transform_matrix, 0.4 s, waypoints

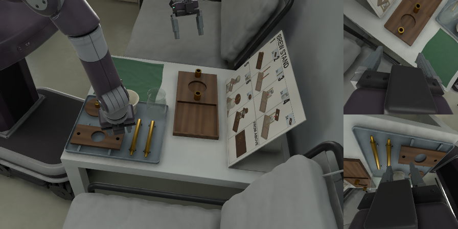R 434 -125 101, -14 30 -94, -84 -54 -5, 47. L 491 393 146, 38 -45 -81, -75 -66 1, 94. Base. Camera 743 -652 844, -18 65 -74, 94 34 6
right matrix: 0.526 -0.840 -0.135 0.434 -0.785 -0.541 0.302 -0.125 -0.326 -0.053 -0.944 0.101; gripper: 0.047
left matrix: 0.538 -0.752 0.381 0.491 -0.602 -0.659 -0.451 0.393 0.590 0.014 -0.807 0.146; gripper: 0.094
base: 0.000 0.000 0.000

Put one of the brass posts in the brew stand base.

right matrix: 0.328 -0.937 -0.116 0.455 -0.860 -0.347 0.375 -0.102 -0.392 -0.023 -0.920 0.079; gripper: 0.040
left matrix: 0.491 -0.780 0.387 0.494 -0.616 -0.625 -0.479 0.406 0.615 -0.003 -0.788 0.136
